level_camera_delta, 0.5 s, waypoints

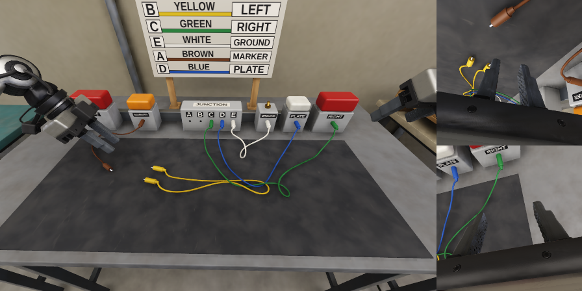R 384 215 326, 1 86 50, 100 0 -3, 66. L -283 314 345, 50 87 4, -6 -1 100, 27. Base. Head 0 43. Camera 387, 0 68 73, 100 0 0

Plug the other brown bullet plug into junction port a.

R500500500 L475522479500568500500 B500500500
